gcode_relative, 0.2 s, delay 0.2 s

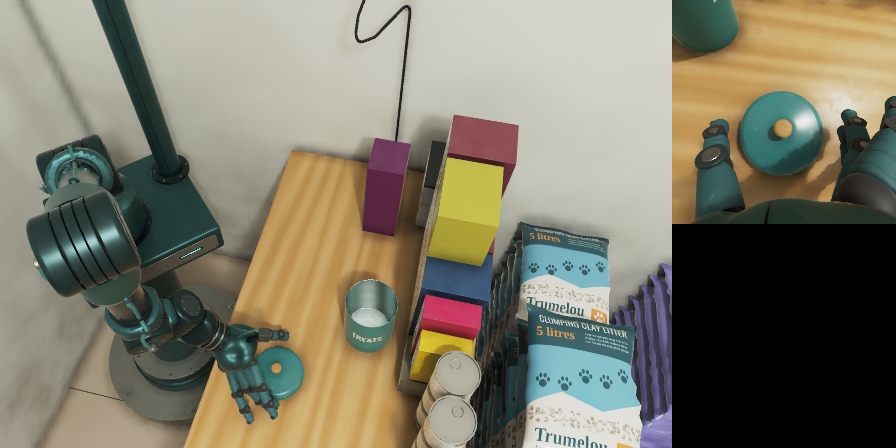R 474 161 39, 47 49 -73, 77 -63 7, 126, tips 0 -76 144, 35 103 129, 12 74 147, -12 74 147, -35 103 129. Camera 875 46 1157, -47 30 -83, 53 85 1

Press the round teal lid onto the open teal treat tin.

G91 G1 X-0.3 Y-0.3 Z-6.0
